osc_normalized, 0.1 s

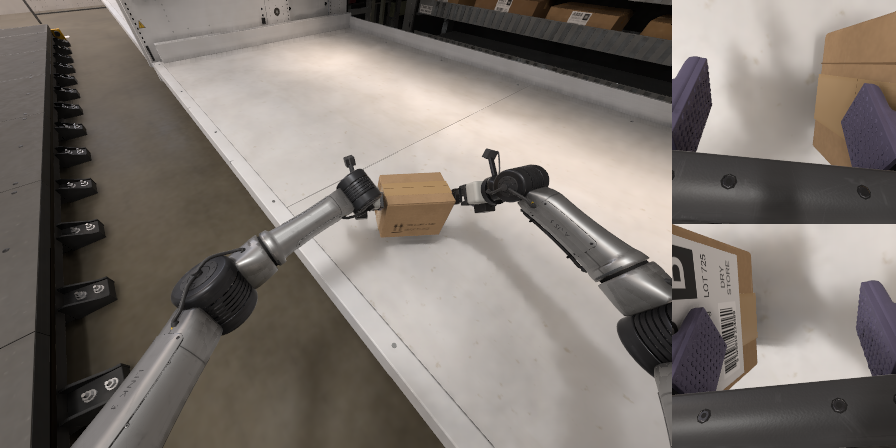R 726 -358 138, 54 24 -81, 19 -97 -16, 91. L 711 -70 132, 57 -13 -81, -2 -99 14, 91. Base. Head 0 50. Camera 236 0 621, 64 0 -77, 0 -100 0

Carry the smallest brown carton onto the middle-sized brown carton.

[-0.001, 0.000, 0.027, 0.000, 0.000, 0.000, -1.00, 0.004, 0.000, 0.028, 0.000, 0.000, 0.000, -1.00, 0.000, 0.000, 0.000, 0.000, 0.000]
